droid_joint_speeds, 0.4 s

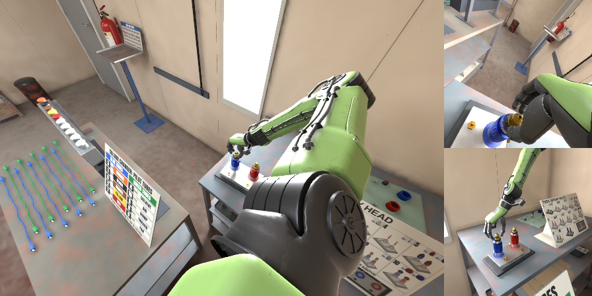R joints -53 90 96 -11 96, 363 -510 988, 0 -1 -100, 99 -13 0, 32, tips 15 23 124, 24 70 126, 6 70 126, -10 40 66. Torso joints 893. Base. Head -52 50. Camera 99 -61 1644, 39 -51 -77, -79 -61 0

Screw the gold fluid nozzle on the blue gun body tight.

[0.05, -0.04, -0.12, 0.36, -0.55, 0.66, 0.000, 0.000, 0.000, 0.000, 0.000, 0.000, 0.000, 0.000, 0.000, 0.000, 0.000, 0.000, 0.000, 0.000, 0.000, 0.000, 0.00, 0.00]
